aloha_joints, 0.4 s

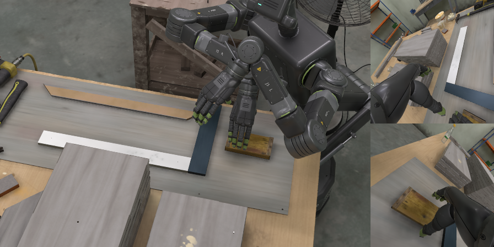R joints 124 -1 -85 108 73 -74 70, 396 180 859, 0 0 -100, 71 70 0, 96, tips 15 -9 124, 21 102 125, 4 102 125, -13 103 122, -28 102 103. L joints 122 34 -52 100 74 -116 55, 532 167 1045, 0 0 -100, -100 0 0, 96, tips 15 12 123, 21 -106 124, 4 -106 125, -13 -107 122, -28 -104 102. Torso joints 102. Camera 1246 1077 2299, -37 -54 -75, -84 54 2
[2.123, 0.599, -0.915, 1.741, 1.287, -2.023, 0.967, 1.00, 0.015, 0.012, 0.123, 0.021, -0.106, 0.124, 0.004, -0.106, 0.125, -0.013, -0.107, 0.122, -0.028, -0.104, 0.102, 2.171, -0.013, -1.490, 1.878, 1.268, -1.291, 1.217, 1.00, 0.015, -0.009, 0.124, 0.021, 0.102, 0.125, 0.004, 0.102, 0.125, -0.013, 0.103, 0.122, -0.028, 0.102, 0.103, 0.102]

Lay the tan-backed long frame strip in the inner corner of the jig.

[2.103, 0.605, -0.921, 1.750, 1.281, -2.011, 0.968, 1.00, 0.015, 0.012, 0.123, 0.021, -0.106, 0.124, 0.004, -0.106, 0.125, -0.013, -0.107, 0.122, -0.028, -0.104, 0.102, 2.134, 0.156, -1.488, 1.936, 1.287, -1.264, 1.104, 1.00, 0.015, -0.009, 0.124, 0.021, 0.102, 0.126, 0.004, 0.102, 0.125, -0.013, 0.103, 0.122, -0.028, 0.102, 0.103, 0.106]
